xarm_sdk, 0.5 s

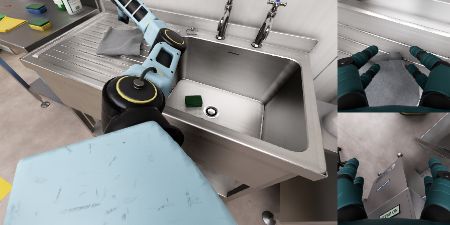R 418 -242 1033, 0 0 -100, 0 100 0, 112, tips 19 -66 131, 19 66 131, -19 66 131, -19 -66 131. L 192 896 981, 28 68 -68, 91 -42 -4, 51, tips 19 34 131, 19 -33 132, -19 -33 131, -19 34 131. Camera 78 71 1301, 20 56 -80, 94 -34 0
right.set_servo_cartesian([418.0, -241.6, 1033.2, -179.9, -0.1, -180.0])
right.set_gripper_position(850)
right.move_thumb(18.6, -65.9, 131.1)
right.move_index(18.6, 65.8, 131.2)
right.move_middle(-18.6, 65.8, 131.2)
right.move_ring(-18.6, -65.8, 131.2)
left.set_servo_cartesian([191.7, 895.6, 980.9, -176.6, -46.9, 62.8])
left.set_gripper_position(389)
left.move_thumb(18.6, 33.8, 131.1)
left.move_index(18.6, -33.4, 131.5)
left.move_middle(-18.6, -33.4, 131.3)
left.move_ring(-18.6, 33.5, 130.8)

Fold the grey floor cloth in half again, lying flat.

right.set_servo_cartesian([417.9, -241.7, 1033.3, -180.0, -0.1, -180.0])
right.move_thumb(18.6, -65.8, 131.2)
right.move_index(18.6, 65.7, 131.2)
right.move_middle(-18.6, 65.7, 131.2)
right.move_ring(-18.6, -65.7, 131.2)
left.set_servo_cartesian([166.9, 888.4, 1003.8, -180.0, -45.0, 72.5])
left.set_gripper_position(603)
left.move_thumb(18.6, 48.2, 131.2)
left.move_index(18.6, -47.6, 131.6)
left.move_middle(-18.6, -48.5, 131.3)
left.move_ring(-18.6, 48.5, 130.9)
